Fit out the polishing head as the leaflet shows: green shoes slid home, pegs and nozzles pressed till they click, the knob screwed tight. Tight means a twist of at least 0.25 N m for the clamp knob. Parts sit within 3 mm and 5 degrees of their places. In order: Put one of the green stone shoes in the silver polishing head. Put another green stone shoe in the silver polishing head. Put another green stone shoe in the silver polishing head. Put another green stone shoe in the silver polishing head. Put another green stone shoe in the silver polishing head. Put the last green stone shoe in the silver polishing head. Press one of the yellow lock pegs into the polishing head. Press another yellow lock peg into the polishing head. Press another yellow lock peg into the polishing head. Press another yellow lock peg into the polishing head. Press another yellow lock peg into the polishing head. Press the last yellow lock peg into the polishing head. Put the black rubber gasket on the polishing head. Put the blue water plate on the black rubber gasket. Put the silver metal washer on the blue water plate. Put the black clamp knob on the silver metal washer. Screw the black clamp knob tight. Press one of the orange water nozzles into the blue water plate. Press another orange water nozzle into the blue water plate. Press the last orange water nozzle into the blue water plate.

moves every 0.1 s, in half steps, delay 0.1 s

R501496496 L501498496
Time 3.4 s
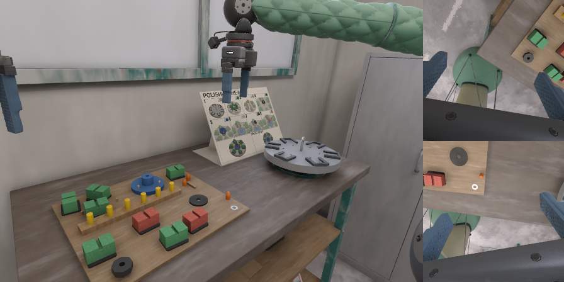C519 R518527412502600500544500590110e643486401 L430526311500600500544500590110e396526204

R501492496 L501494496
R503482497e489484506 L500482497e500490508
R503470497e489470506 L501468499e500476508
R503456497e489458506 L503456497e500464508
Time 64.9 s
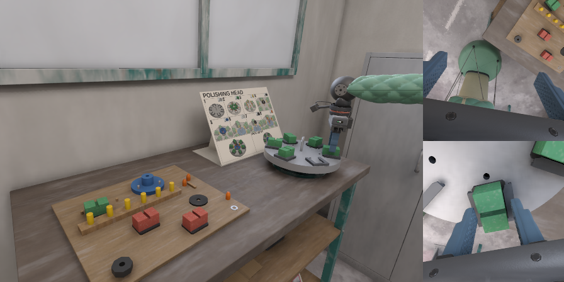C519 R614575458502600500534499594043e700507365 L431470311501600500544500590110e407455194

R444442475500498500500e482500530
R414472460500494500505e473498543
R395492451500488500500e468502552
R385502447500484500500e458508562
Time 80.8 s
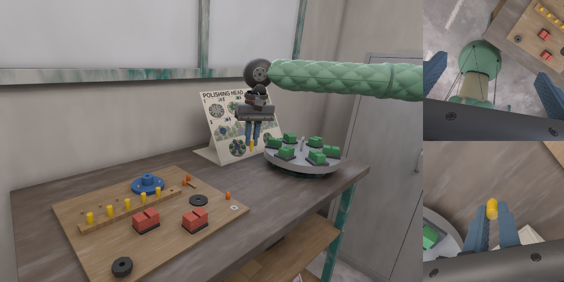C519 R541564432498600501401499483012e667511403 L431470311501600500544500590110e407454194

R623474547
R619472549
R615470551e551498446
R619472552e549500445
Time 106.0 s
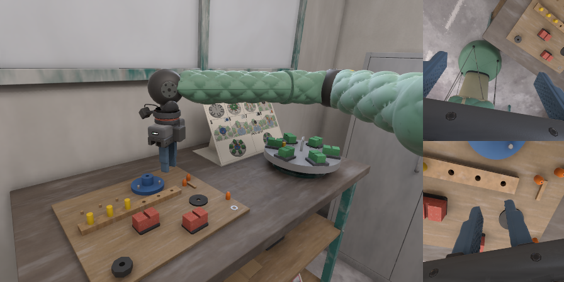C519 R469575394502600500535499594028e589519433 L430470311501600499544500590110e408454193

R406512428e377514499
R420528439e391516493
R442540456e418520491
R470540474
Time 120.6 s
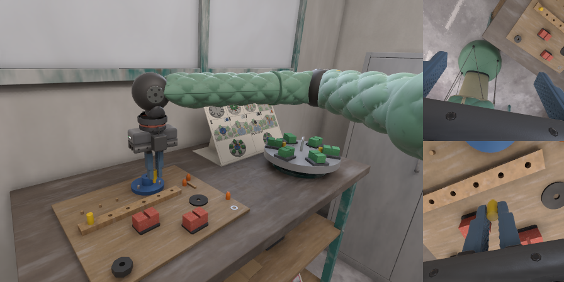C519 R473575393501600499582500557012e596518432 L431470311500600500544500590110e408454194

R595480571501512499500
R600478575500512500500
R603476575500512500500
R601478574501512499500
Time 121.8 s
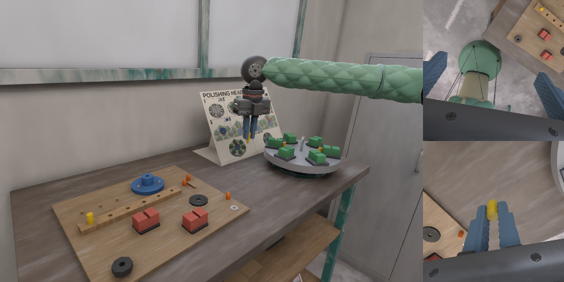C519 R539563444501600498594500533012e662513407 L431470311500600500544500590110e408454193

R602478572500512500500e543504466
R600478572501512499500e535498472
R601476574501512499500e529498475
R603476575501512499500e528500477
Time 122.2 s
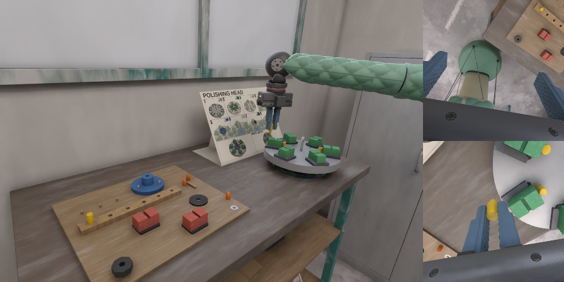C519 R561559460501600498597500524012e673514399 L431470311500600500544500590110e407454193

R604480573503510500500e522502480
R598488571503506500500e518502484
R579514553501504499500 L501498496
R552542532
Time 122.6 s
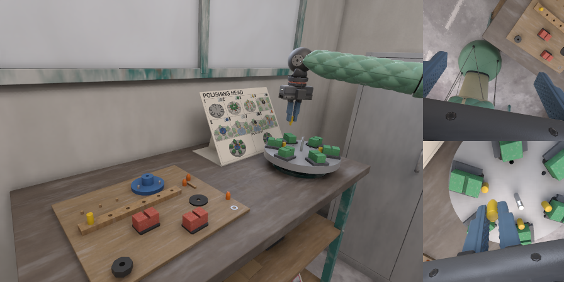C519 R583556477500600498598500518012e678514393 L431470311500600500544500590110e407454193

R526566516
R507576504
R499564499e490506510
R497544497
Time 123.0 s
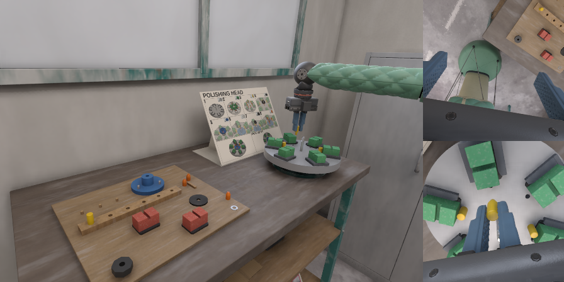C519 R588572480502600499598499517012e679514392 L430470311501600500544500590110e407455193

R500518497
R501502496
hold
hold
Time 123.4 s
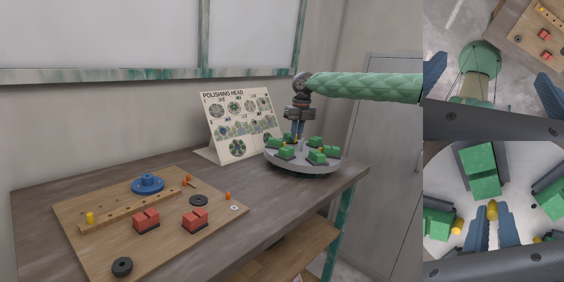C519 R588576480501600499598499517012e679514392 L431470311500600500544500590110e407455193

R499500504
R499504510
R497506506
R499508499
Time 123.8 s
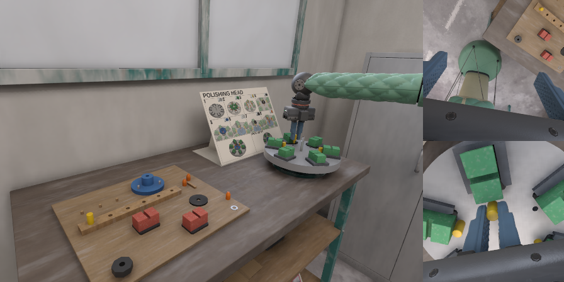C519 R587578482501600499598499517012e678514394 L430470311501600500544500590110e407455193

R500508497
R501508496
hold
hold
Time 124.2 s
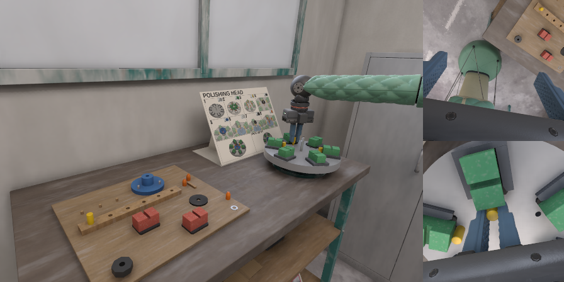C519 R587580482501600499598499517012e678514394 L431470311500600500544500590110e407455193

R500498497
hold
hold
R500504497
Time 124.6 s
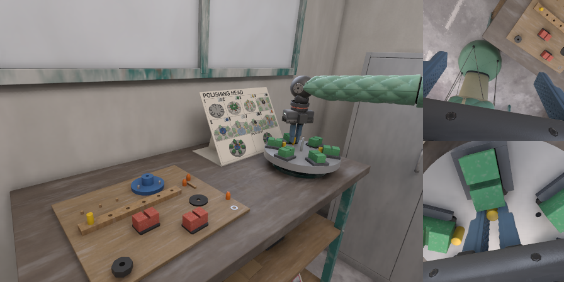C519 R587580482501600499598499517012e678514394 L431470311501600500544500590110e407455193

R501512496
R501514496
R500516494
R500514494
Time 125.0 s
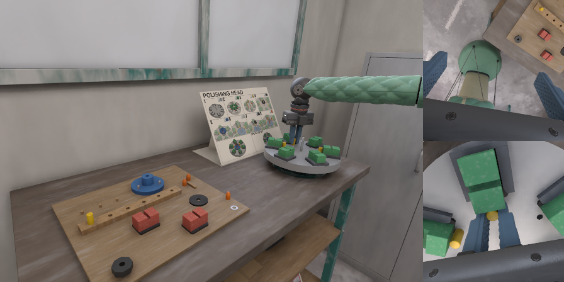C519 R587582482501600500599499517012e678514394 L431470311501600500544500590110e407455193

hold
hold
R501500496497500500515
R501496496497500500513
R501492496499500501500
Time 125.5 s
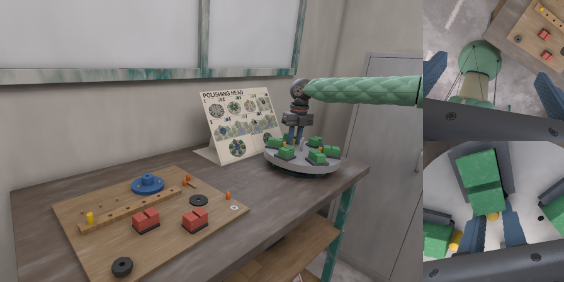C519 R587583482501600499599499517027e678514394 L430470311501600499544500590110e407455194

R501488496
R501476496
R501458496e492506509
R497432494e492508509
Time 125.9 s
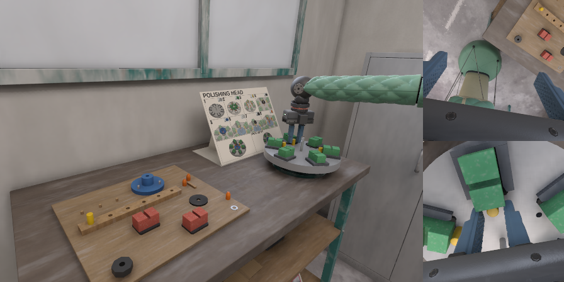C519 R587578482501600499599499517025e678514393 L431470311500600500544500590110e407455193

R487414490
R464430471500502500500
R438460449500502500506
R415486433500504500500e471502528
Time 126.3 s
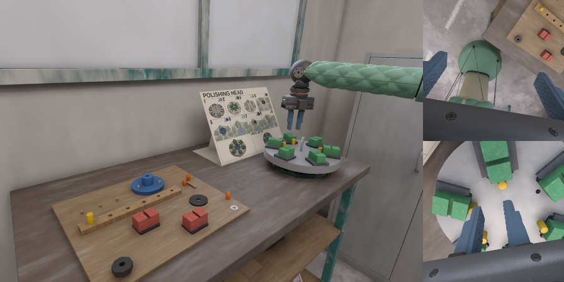C519 R579564476501600499599500516025e677513395 L431470311500600500544500590110e407454193

R404502423500508500500e463504534
R402506421500510500497e460504536
R400506417500510500500e454502539
R397506417499512501500e447500544
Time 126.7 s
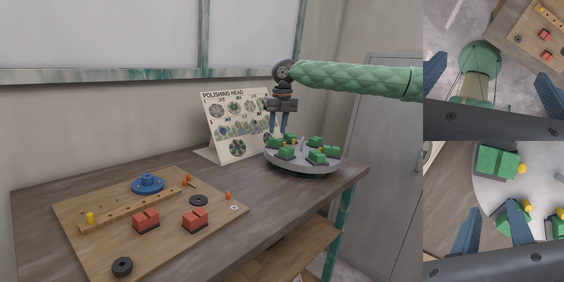C519 R558566459501600499600499509028e670514401 L430470311501600499544500590110e407455193

R396506418499512501500e438500548
R397506422499512501500e431500550
R399506424500512500500e426502552
R399506418500510500500
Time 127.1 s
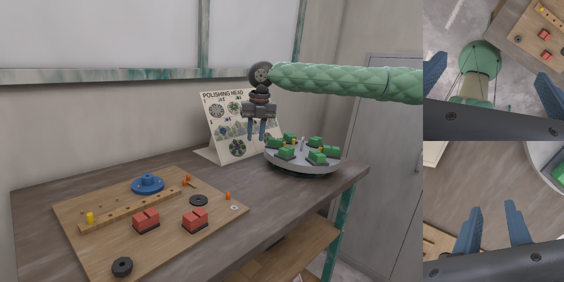C519 R534568442501600499600499500028e657514410 L430470311501600499544500590110e407455193

R397504414499510501500
R397504417499512501500
R394504417500512500500
R397506414500510500500
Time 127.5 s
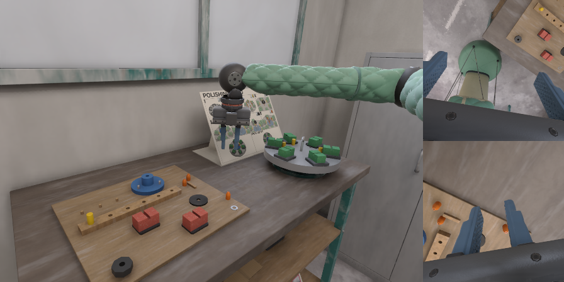C519 R511570424501600499600499491028e637515421 L431470311500600499544500590110e408454193

R400506414499510501500
R399504415499512501500e379504540
R400502419500512500500e374502535
R400502419501512501500e371502529
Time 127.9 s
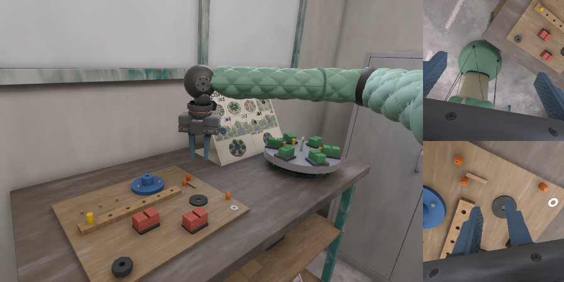C519 R488572406501600498598499483028e612516430 L431470311500600500544500590110e407454193

R403504422500510503500
R402504421499510501500
R401506415500512500500
R398506412501512501500e359504501
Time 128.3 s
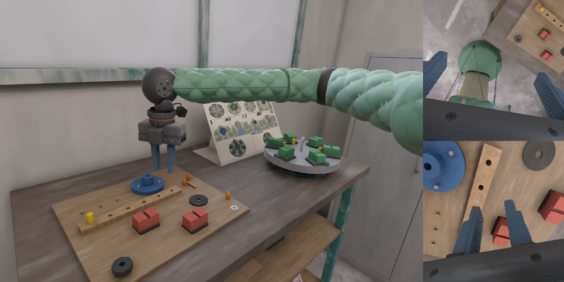C519 R466574388501600498597499474028e584518433 L431470311500600499544500590110e408454194

R399504415500510503500
R399502415499510501500
R404506421500508500500
R416522432
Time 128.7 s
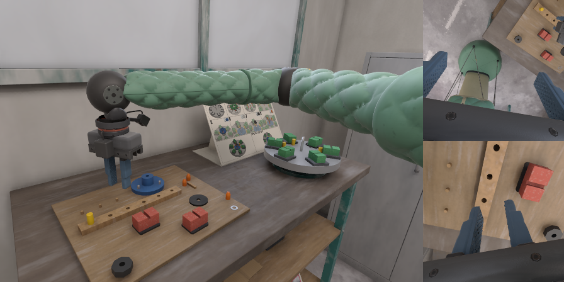C519 R443575370501600498594499467028e555519430 L430470311501600499544500590110e408454194

R433536448500502503500e410522476
R461540469e444518483
R487536485
R500522494500500500500
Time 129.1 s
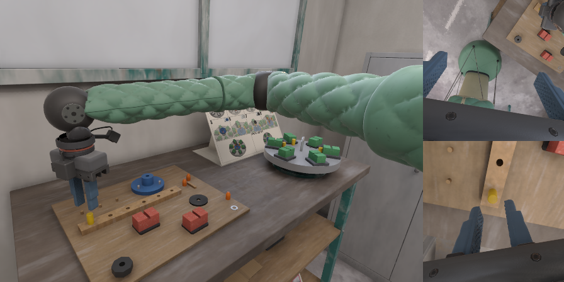C519 R433584363500600498594499466028e543522427 L430470311501600499544500590110e408454194

R501504499
hold
hold
R501510499
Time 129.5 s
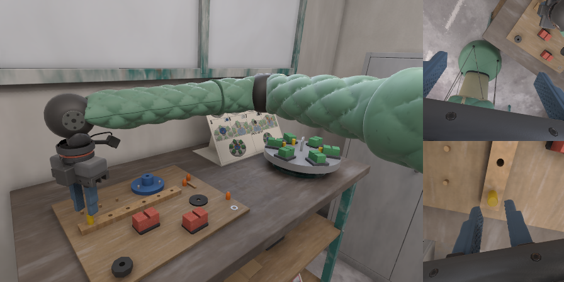C519 R433585363500600498594499466028e543522427 L431470311500600500544500590110e408454194

R501524499
R503530500
R501526499500500500478
R501514499
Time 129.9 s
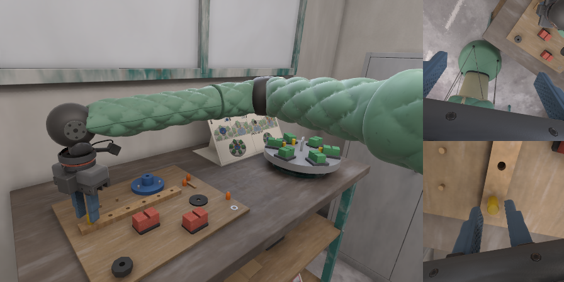C519 R433592363500600498594499466028e543525426 L431470311501600499544500590110e408454194

hold
hold
R500496497
hold
R501494499
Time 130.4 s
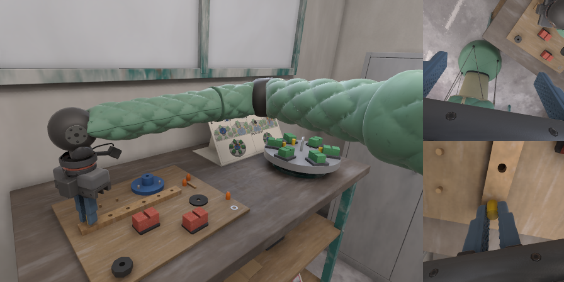C519 R433592363500600498594499466012e543526426 L431470311501600500544500590110e408454194

R501480499
R503460500
R519436509e516476507
R540422524500502500500e540470513
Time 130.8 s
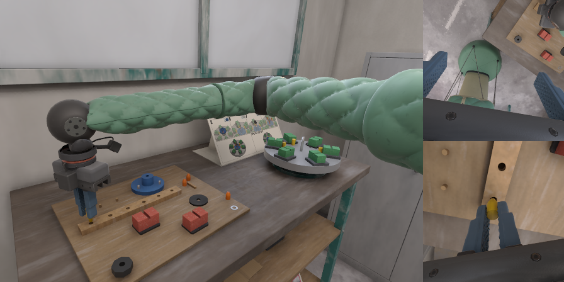C519 R435585365500600498594499466012e545522427 L430470311501600500544500590110e408454194

R571440545500504500500e573476519
R597468561500506500500e605490522
R607482568500508500500e619494519
R607484568500510500500
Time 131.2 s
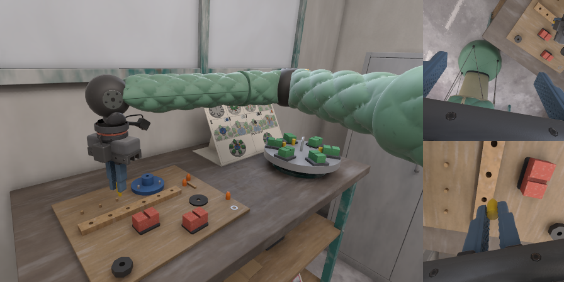C519 R454576377499600498592500462012e569518432 L431470311500600500544500590110e408454194

R608484569500510497500
R610480570500510497500
R608480569501510499500
R608480566501512499500
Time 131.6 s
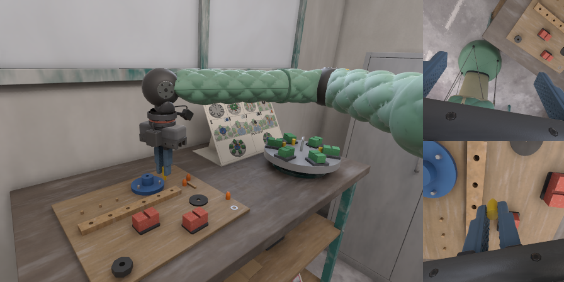C519 R478572393499600498589500455012e599517432 L431470311501600500544500590110e408454193

R609480568500512500500
R608480569500510500500
R605478572501510499500
R605480572500512497500
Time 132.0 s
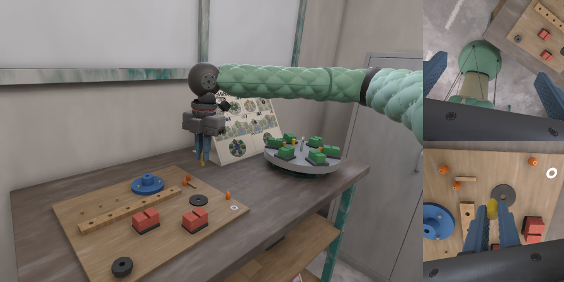C519 R502568410499600498585500447012e628515425 L431470311500600500544500590110e408454194

R605484569499512499500
R607484568500512500500
R608482566501512499500e591500451 Le498504514
R608480566501510499500e582504451
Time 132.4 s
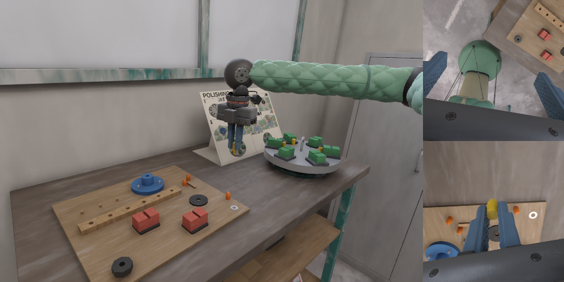C519 R526565425499600498580499440012e652514413 L431470311501600500544500590110e408454193

R608478569500510500500e575500450
R607480571501512499500e569502453
R610480570501512499500e561504453
R615480570501510499500e558500450
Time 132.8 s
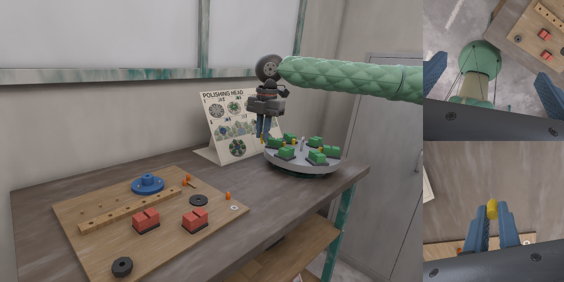C519 R550562442499600498574499433012e670515401 L431470311501600500544500590110e407455194

R612482568501510499500e551500455
R610482570501512499500e539498462
R608482572500512500500e533500468
R605480569500510500500e528502474
